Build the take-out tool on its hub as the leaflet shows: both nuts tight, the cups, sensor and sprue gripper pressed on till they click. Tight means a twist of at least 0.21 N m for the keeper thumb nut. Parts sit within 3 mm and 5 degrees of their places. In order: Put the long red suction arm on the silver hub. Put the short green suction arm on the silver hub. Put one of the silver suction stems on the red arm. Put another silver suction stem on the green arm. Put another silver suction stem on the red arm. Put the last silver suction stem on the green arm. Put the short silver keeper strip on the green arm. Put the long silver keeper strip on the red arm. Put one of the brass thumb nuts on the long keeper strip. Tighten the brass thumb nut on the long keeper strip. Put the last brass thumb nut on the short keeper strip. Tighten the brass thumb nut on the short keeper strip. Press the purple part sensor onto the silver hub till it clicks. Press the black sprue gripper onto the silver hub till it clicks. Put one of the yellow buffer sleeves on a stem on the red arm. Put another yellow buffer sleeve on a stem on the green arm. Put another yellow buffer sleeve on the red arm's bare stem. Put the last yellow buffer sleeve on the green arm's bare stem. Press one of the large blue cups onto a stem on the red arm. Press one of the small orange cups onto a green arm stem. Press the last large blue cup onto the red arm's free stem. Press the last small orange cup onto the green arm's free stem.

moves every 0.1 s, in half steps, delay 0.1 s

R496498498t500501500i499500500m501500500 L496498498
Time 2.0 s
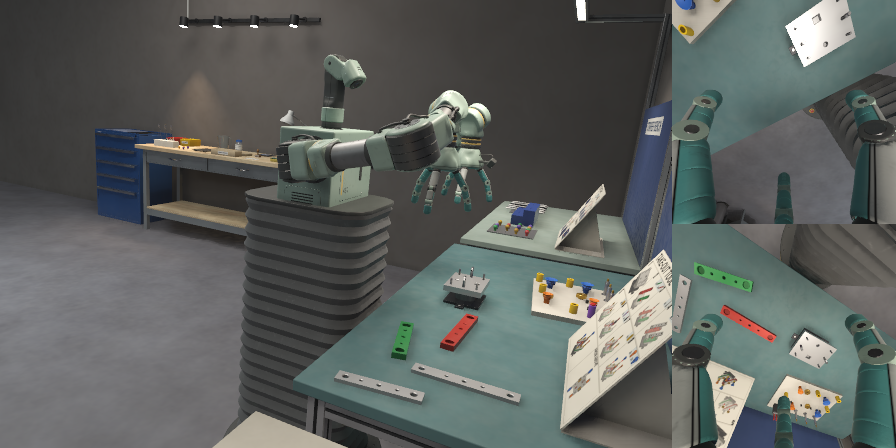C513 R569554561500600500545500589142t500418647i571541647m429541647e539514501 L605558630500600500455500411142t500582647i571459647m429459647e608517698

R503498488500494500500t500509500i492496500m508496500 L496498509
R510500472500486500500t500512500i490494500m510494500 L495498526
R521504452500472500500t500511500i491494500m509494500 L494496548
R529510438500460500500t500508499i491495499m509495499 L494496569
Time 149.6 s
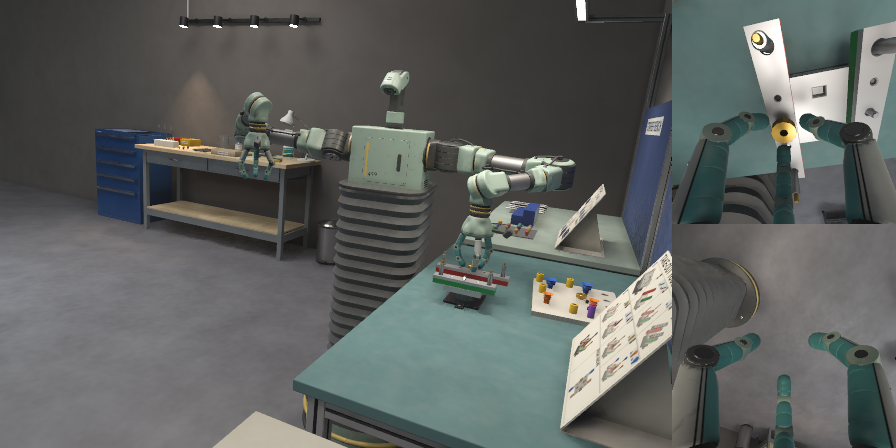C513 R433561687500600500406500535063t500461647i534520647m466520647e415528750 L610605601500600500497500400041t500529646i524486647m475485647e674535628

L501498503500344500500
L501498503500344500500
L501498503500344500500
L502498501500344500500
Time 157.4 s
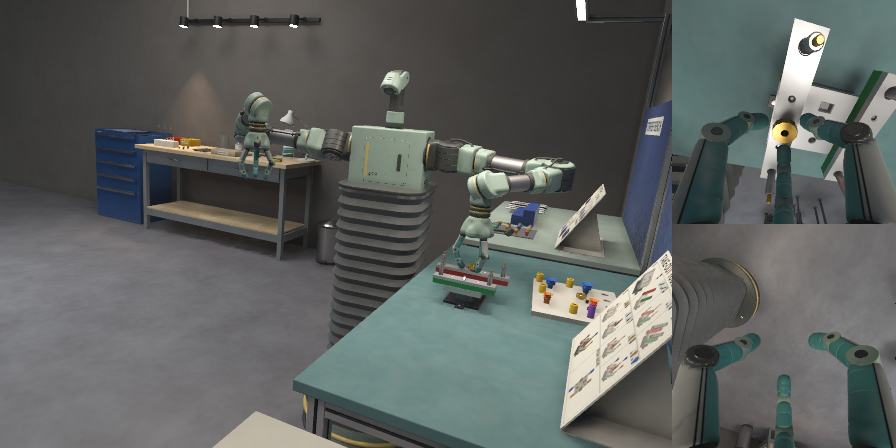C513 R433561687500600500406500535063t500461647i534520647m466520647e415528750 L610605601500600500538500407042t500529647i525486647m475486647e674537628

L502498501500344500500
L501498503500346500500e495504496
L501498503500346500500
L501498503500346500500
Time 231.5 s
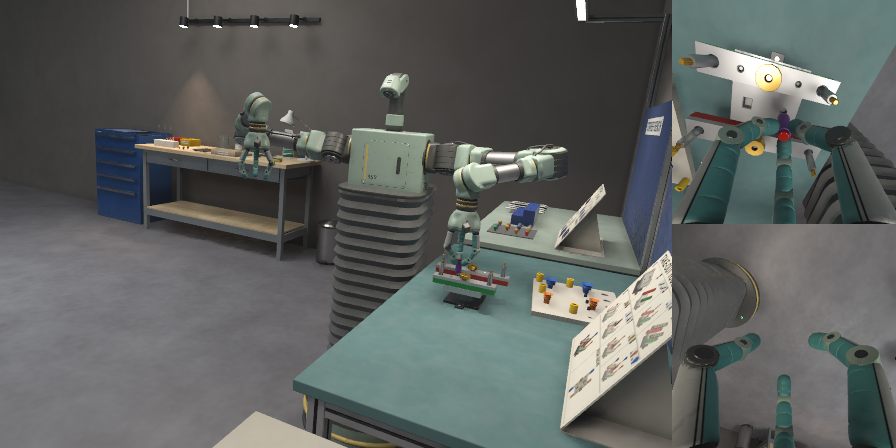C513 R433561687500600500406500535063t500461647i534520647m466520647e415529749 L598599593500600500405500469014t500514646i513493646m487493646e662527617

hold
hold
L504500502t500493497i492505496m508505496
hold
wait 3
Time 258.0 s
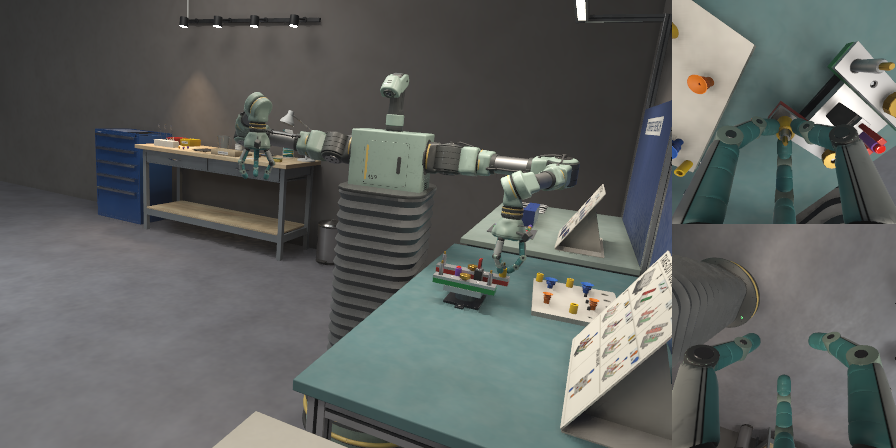C513 R433561687500600500406500535063t500461647i534520647m466520647e415529749 L630603591499600496424496435014t500517646i513493645m488494645e683535640

L502498501t500499500i499500500m501500500
Lt500501500i501499500m499499500
L501494503t500503500i502499500m498499500
L501478503t500504500i503499500m497499500
L504460502t500508500i508496500m492496500
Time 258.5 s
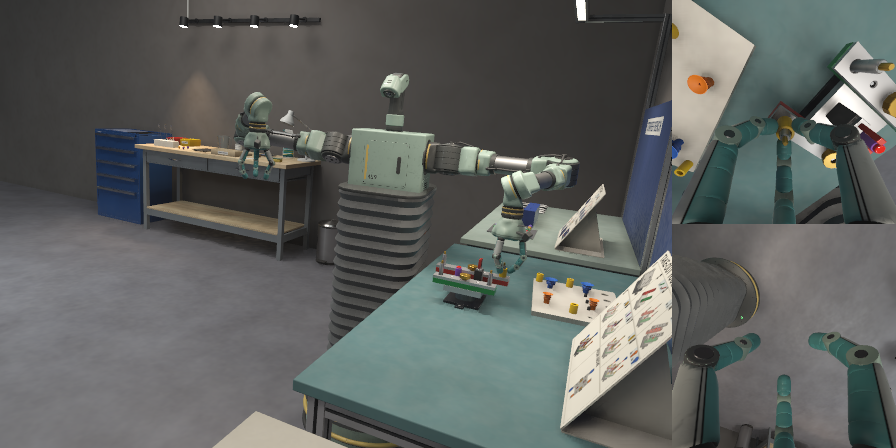C513 R433561687500600500406500535063t500461647i534520647m466520647e415529749 L630603591499600496424497435018t500519646i514492645m487492645e683535640

L516442494500496500500t500506500i507496501m491495501
L537436486500488500500i506496501
L568450469502478501500m496497501
L599468454502470501500t500501501
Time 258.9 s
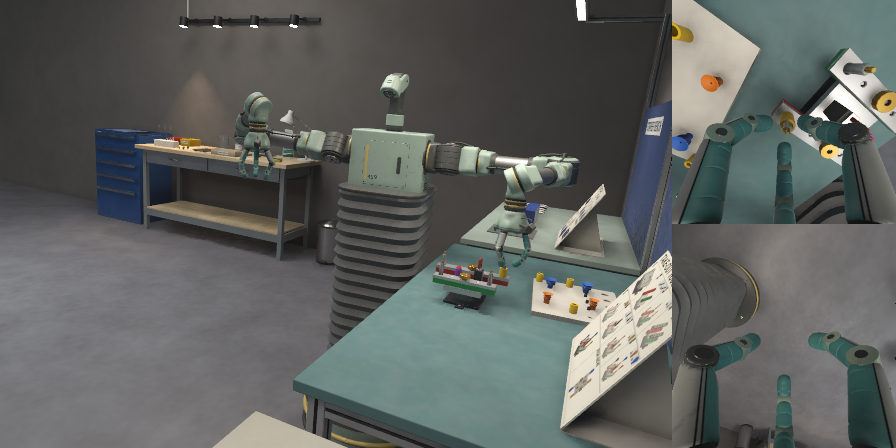C513 R433561687500600500406500535063t500461647i534520647m466520647e415529749 L632596590499600496425497434034t500526646i521488646m479488646e683534641

L621488444503464499500
L632498438503460499500
L635508437503458499500
L632518438503458499500
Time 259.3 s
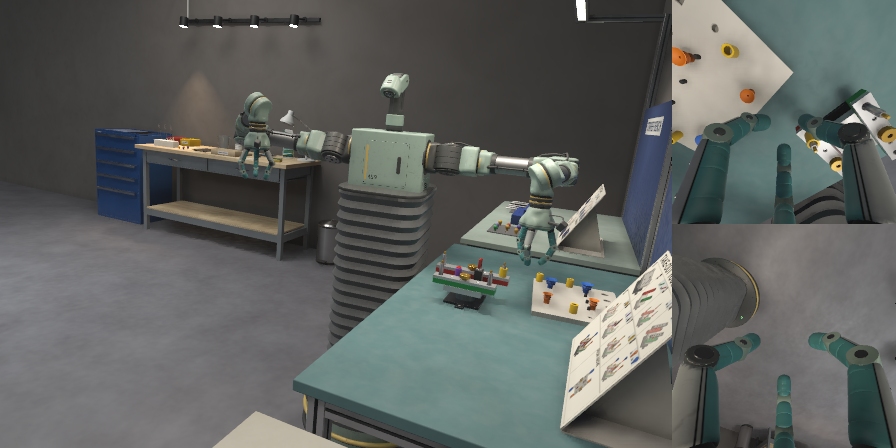C513 R434561687500600500406500535063t500461647i534520647m466520647e415529749 L648593582499600497438497422037t500527647i523487646m477487646e685534644

Re499500497 L623532443503460499500e486492477
L609548450503464497500
L582558462502470496500
L554564476501476498500
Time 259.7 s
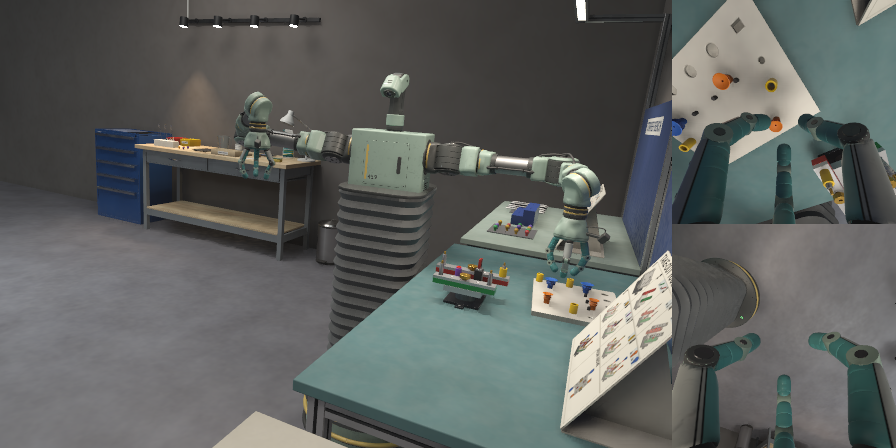C513 R434561687500600500406500535063t500461647i534520647m466520647e415529749 L667597573499600500456499410037t500527647i523487646m477487646e684534642

L531558489499484497500
L514546497
L506528501498496499500
hold
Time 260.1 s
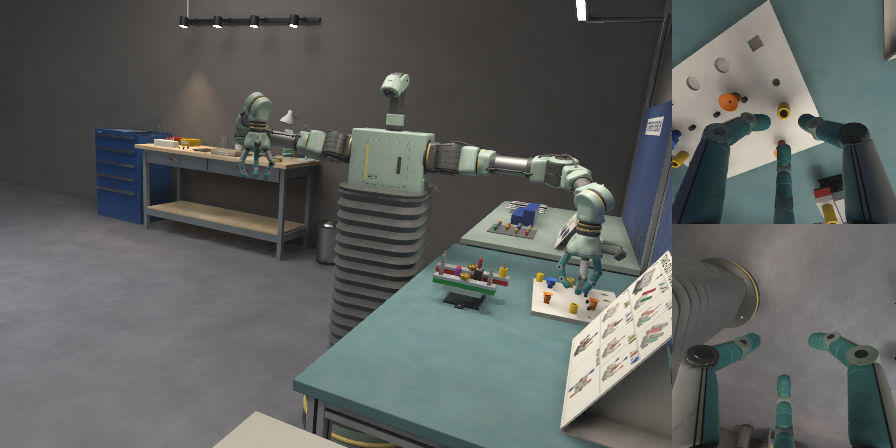C513 R434561687500600500406500535063t500461647i534520647m466520647e415530749 L674607569500600500466500406037t500527647i523487646m477487646e682534638

hold
hold
hold
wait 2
L498496504
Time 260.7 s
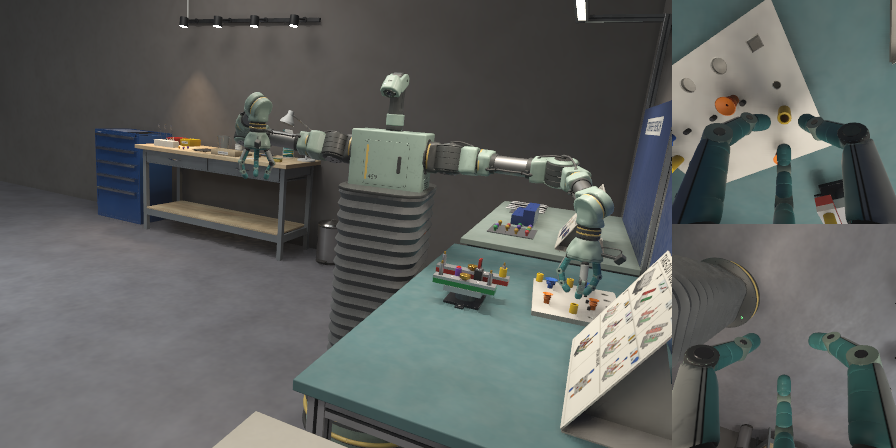C513 R434561687500600500406500535063t500461647i534520647m466520647e415530749 L675609569500600500467500406037t500527647i523487646m477487646e682535638

L497496503
hold
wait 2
L499510502
L499524502
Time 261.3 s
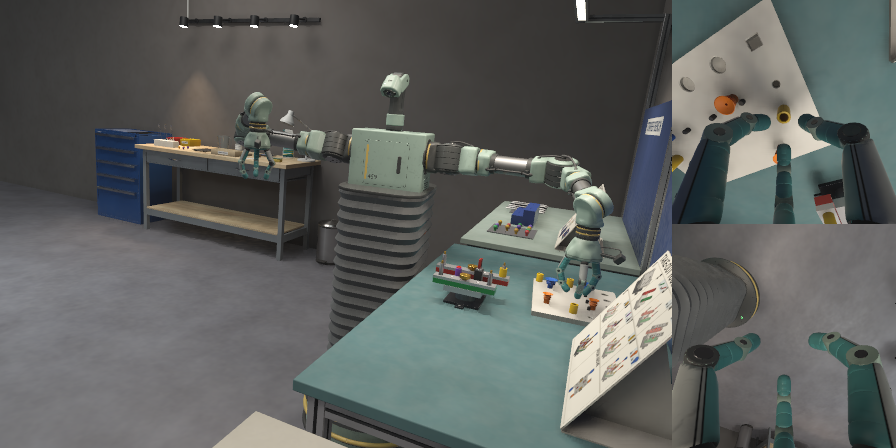C513 R434561687500600500406500535063t500461647i534520647m466520647e415529749 L674608569500600500467500406037t500527647i523487646m477487646e682535638

L499538502
L498544504
L499542502
L501534503
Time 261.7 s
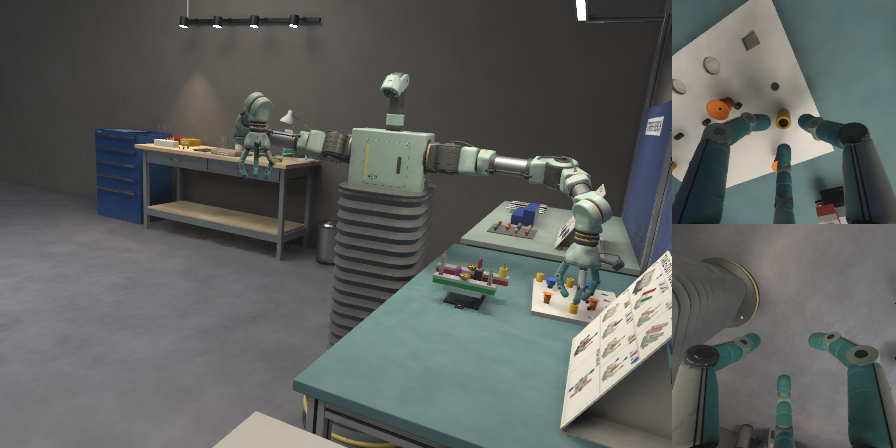C513 R434561687500600500406500535063t500461647i534520647m466520647e415529749 L674613569500600500467500406037t500527647i523487646m477487646e681536637

L501520503
hold
hold
hold
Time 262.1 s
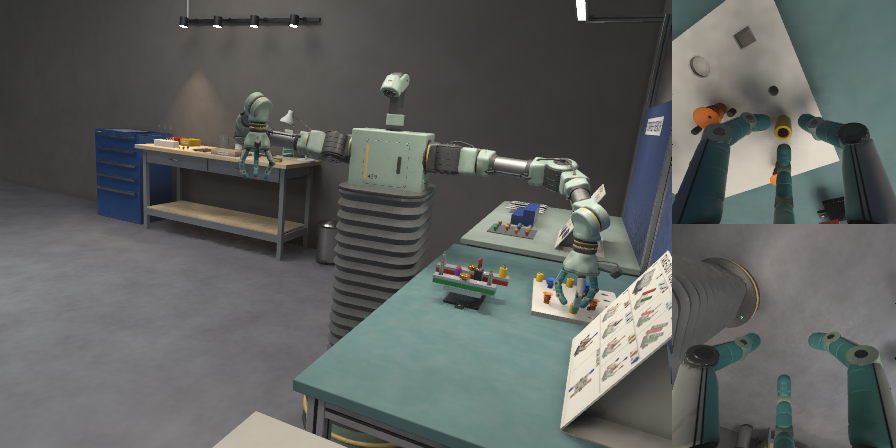C513 R434561687500600500406500535063t500461647i534520647m466520647e415529749 L674618569500600500467500406037t500527647i523487646m477487646e680537636

hold
L499498502t500491500i493504501m506504501
L499500502t500496499i498501499m502501499
Lt500490496i488507495m512507495
L501500503t500495500i495503500m505502500
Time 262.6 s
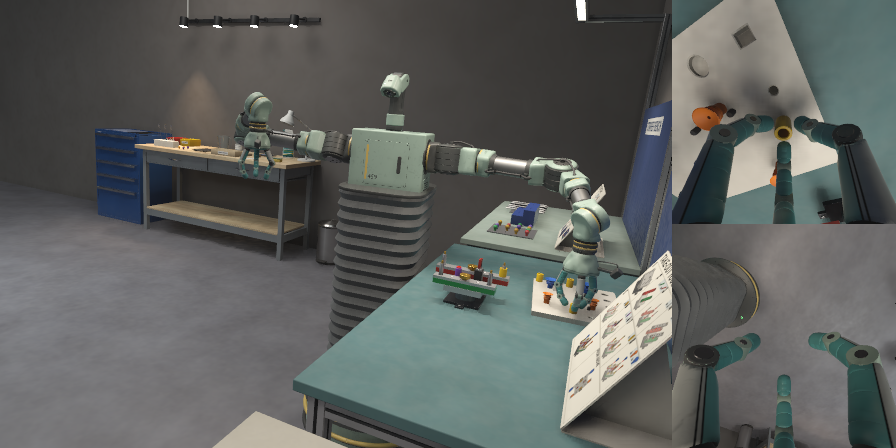C513 R434561687500600500406500535063t500461647i534520647m466520647e415529749 L674618569500600500467500406028t500522646i519489646m480489646e680537636

L501500503t500497501i498501501m501501501
L501498503t500503501i502498501
L501482503t500492496i488507494m512507494
L499462502t500482491i478513487m522513487
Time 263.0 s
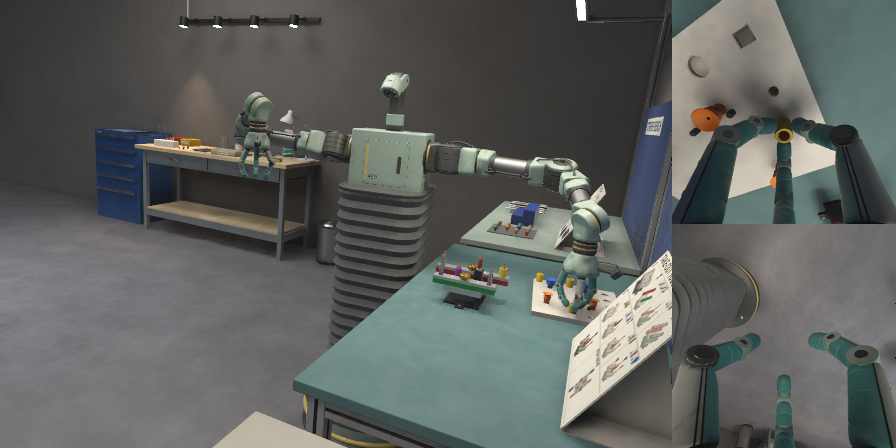C513 R434561687500600500406500535063t500461647i534520647m466520647e415529749 L674619569500600500467500406021t500518646i515491646m484491646e680537636

L493436501t500478489i475515483m525514483
L486416503t500481490i477512485
L468398503t500483491i479511486m523513485
L449390502t500484492i480510487m521513487
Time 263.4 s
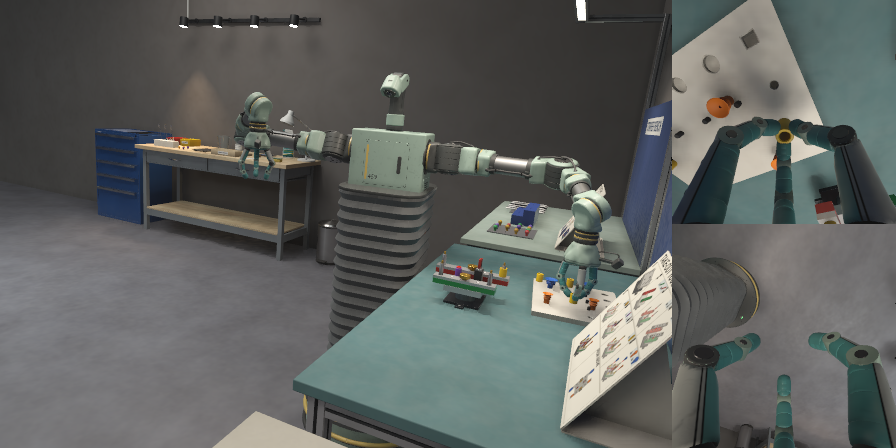C513 R434561687500600500406500535063t500461647i534520647m466520647e415529749 L673610569500600500467500406014t500515645i512494644m487492645e681535638

L425392502t500485492i481509488m520512487
L405402502t500486493i481509489m519512488
L385418502i482508490m519511489e478472471
L375432502t500487493i483508490m518511489e471468461
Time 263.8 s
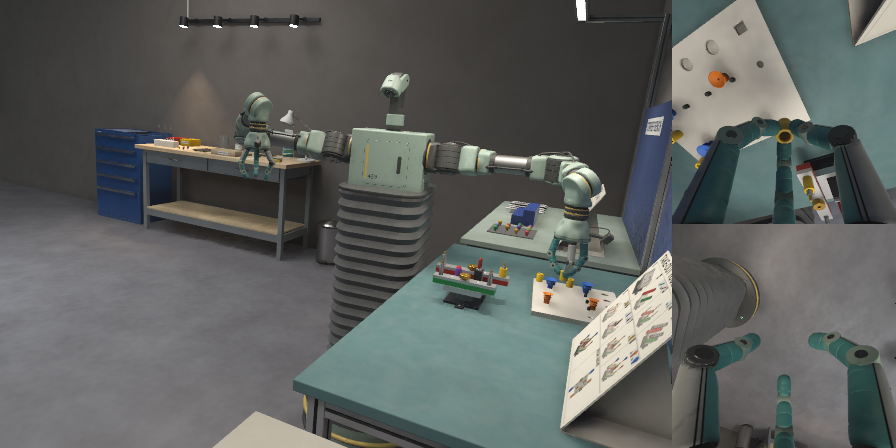C513 R434561687500600500406500535063t500461647i534520647m466520647e415529749 L664596569500600500466500406014t500515645i512494644m486492645e681533638

L368448503
L363460504t500487494
L361470505t500488494i484507491
L361478505m517510490
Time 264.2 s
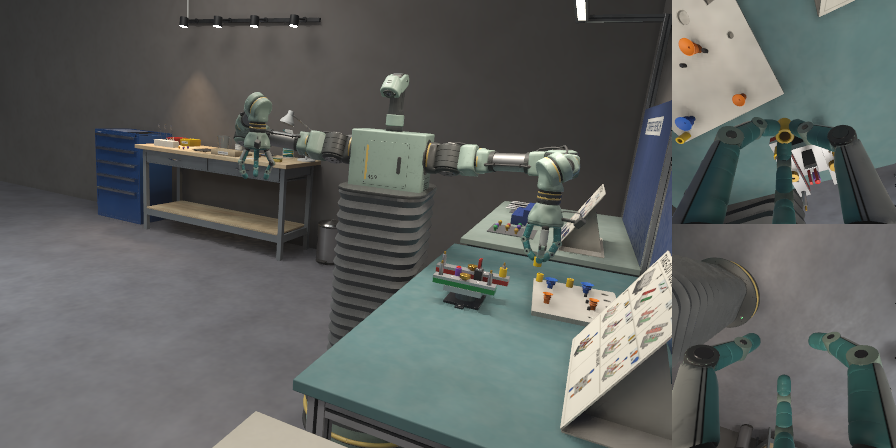C513 R434561687500600500406500535063t500461647i534520647m466520647e414530749 L642586569500600500466500406014t500515645i512493645m486492645e677528632

L365486504
L376494505
L398508504
L424522504
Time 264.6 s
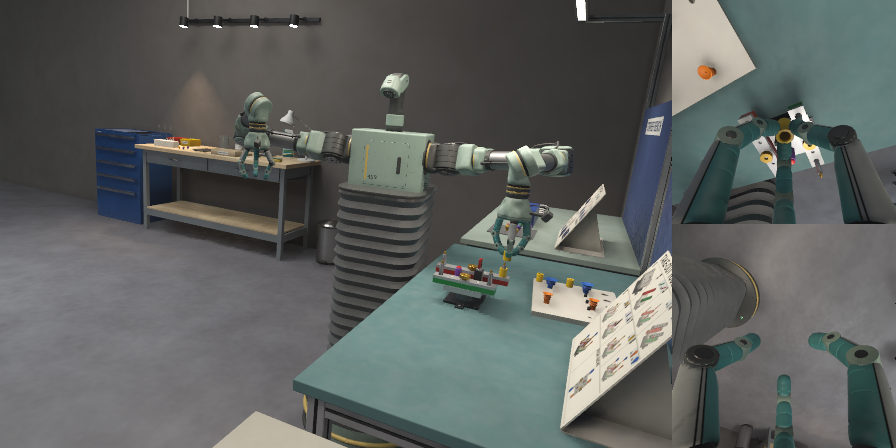C513 R433561687500600500406500535063t500461647i534520647m466520647e414530749 L621584569501600500467500406014t500515645i512493645m486492645e669525623

L455532504t500489494m516510490
L479532504i485506491
hold
L499510502
